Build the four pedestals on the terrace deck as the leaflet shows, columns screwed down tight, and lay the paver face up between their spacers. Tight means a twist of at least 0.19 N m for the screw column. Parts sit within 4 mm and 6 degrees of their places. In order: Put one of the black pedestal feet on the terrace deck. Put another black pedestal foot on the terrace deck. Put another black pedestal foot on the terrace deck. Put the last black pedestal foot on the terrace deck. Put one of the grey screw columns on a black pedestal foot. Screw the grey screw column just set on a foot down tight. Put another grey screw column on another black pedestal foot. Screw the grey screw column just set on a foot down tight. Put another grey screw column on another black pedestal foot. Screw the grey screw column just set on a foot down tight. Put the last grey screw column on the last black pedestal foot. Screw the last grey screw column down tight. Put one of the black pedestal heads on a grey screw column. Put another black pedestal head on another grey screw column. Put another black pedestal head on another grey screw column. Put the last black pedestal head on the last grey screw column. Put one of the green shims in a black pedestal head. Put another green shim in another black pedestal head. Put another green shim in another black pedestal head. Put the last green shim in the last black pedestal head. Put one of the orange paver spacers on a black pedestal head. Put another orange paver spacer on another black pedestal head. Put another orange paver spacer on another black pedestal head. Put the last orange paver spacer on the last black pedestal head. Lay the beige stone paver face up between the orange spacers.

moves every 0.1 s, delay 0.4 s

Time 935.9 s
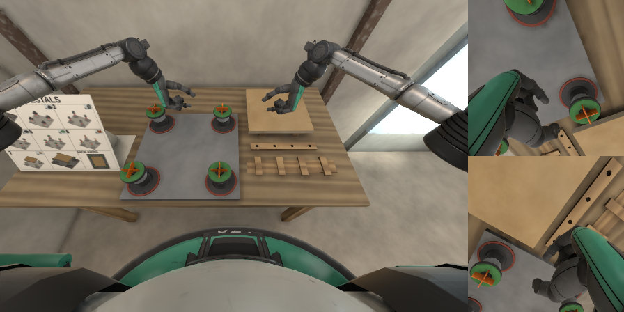C558 R531597373414550508550587495020t515523624i515571625m507543574r490540566l478539559e597546293 L457596379585550516550414509020t515478624i515428625m506457574r490460566l479461560e397539295 E500555

Re504509502 Le495508500
Re504511502 Le495510501
Re504512503 Le495512501
R500497500e504512503 L500497500e495513501
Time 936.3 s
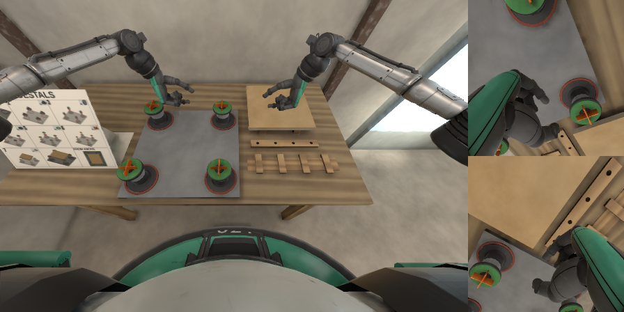C559 R531593372414550508550587495020t515523624i515571625m507543574r490540566l478539559e598544292 L456592378585551516550414509020t515478624i515428625m506457574r490460566l479461560e396536294 E500555

Re504514504 L500498500e495514502
R500498500e504515504 Le495515502
Re504516505 Le495515502
Re504516505 Le495515502
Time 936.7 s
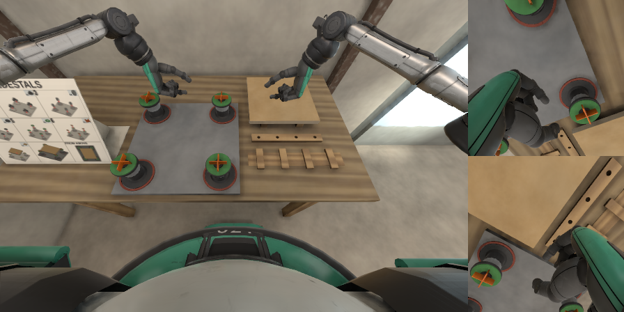C560 R531585369414550508550587495020t515523624i515571625m507543574r490540566l478539559e600541291 L456585376585551516550414509020t515478624i515428625m506457574r490460566l479461560e394533292 E500555

Re504516505 Le495516503
Re503516506 Le495517503
Re503517506 Le496517504
Re503517506 Le496517504
